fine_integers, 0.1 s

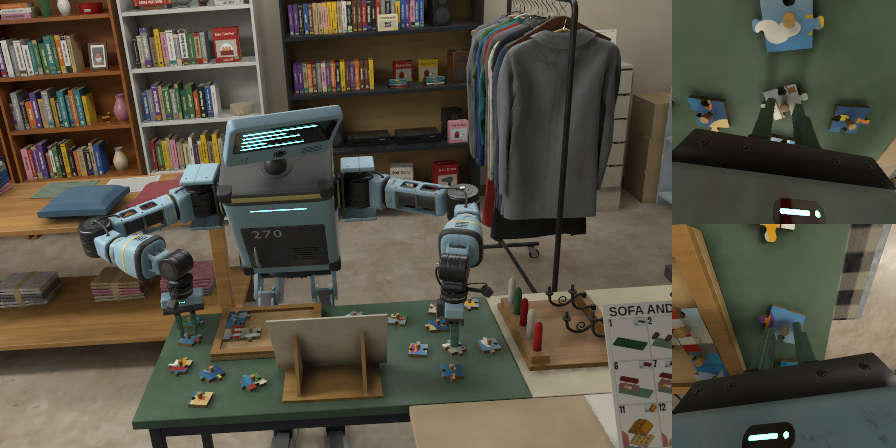R 430 -255 33, -1 0 -100, 20 -98 -1, 26. L 536 472 33, 0 0 -100, 99 -15 0, 26. Base. Camera 1976 233 962, -93 -3 -38, -1 100 -6
42966,-25542,3282,-31203,-3155,127,2553,53556,47245,3332,-23796,-20478,-71,2553,0,0,0

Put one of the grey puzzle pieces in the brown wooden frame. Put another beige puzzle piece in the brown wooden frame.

42999,-25538,2404,-31196,-3155,86,2553,53569,47238,2385,-23805,-20491,-87,2553,-10,22,0
